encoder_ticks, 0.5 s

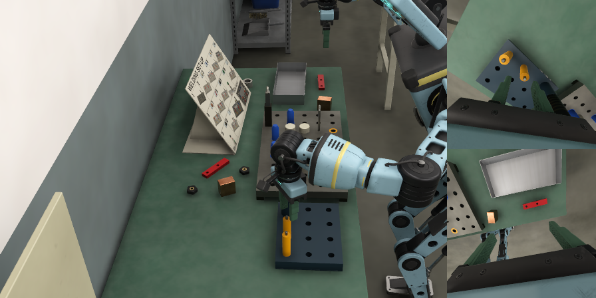R joints 144 78 -94 117 -74 108 -139, 389 -403 236, 0 1 -100, -1 -100 -1, 110. L joints 123 67 -90 88 92 -96 51, 516 462 140, 0 0 -100, 50 -87 0, 42. Torso joints 407. Base. Camera 493 1579 1165, 13 -80 -59, -99 -11 -7
3685,2938,981,3375,1206,3273,469,110,3444,2808,1025,3051,3100,957,2631,42,407,0,0,2048

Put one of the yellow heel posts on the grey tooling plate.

3685,2938,981,3375,1206,3273,469,110,3429,2796,1022,3046,3093,975,2637,42,407,0,0,2048
